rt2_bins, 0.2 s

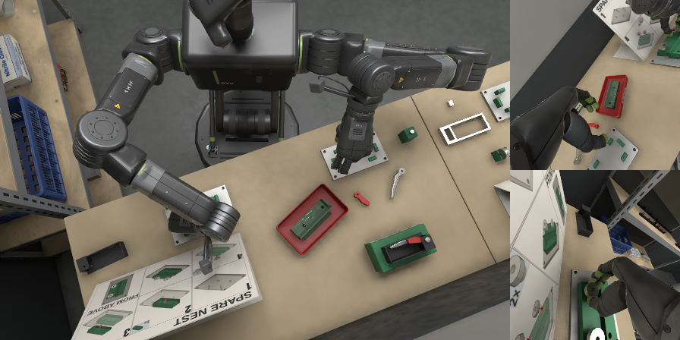R 509 -137 49, -1 0 -100, -13 -99 0, 18, tips 11 30 124, 23 64 125, 5 62 125, -10 43 56, -22 42 51. L 330 247 192, 0 0 -100, -100 8 0, 52, tips 15 -13 124, 23 -80 125, 6 -81 125, -10 -41 66, -21 -39 59. Base. Camera 574 45 1009, -23 0 -97, -1 100 0

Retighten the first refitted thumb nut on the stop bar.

0 128 128 128 128 127 128 248 126 122 132 128 132 130 128 131 129 128 128 128 128 128 128 128 128 128 128 128 128 118 128 128 128 128 128 128 128 128 128 128 128 128 128 128 128 128 128 128
